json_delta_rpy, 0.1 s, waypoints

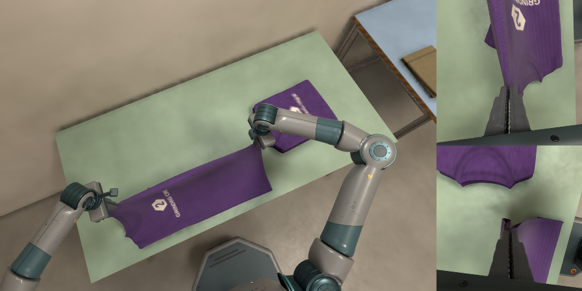R 589 -314 201, 1 0 -100, -100 -1 -1, 3. L 583 315 201, 1 0 -100, -100 -1 -1, 4. Base. Camera 298 -48 1234, 32 -10 -94, -40 -92 -3

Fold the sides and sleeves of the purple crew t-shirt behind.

{"right": {"position": {"x": -46.0, "y": -1.1, "z": 32.6}, "rotation": {"roll": 0.1, "pitch": 0.2, "yaw": 0.0}, "grip": 0.01}, "left": {"position": {"x": -45.4, "y": 0.2, "z": 32.2}, "rotation": {"roll": -0.2, "pitch": 0.0, "yaw": 0.1}, "grip": 0.01}, "base": {"forward": -0.4, "left": 0.0, "turn_left": 0.0}}
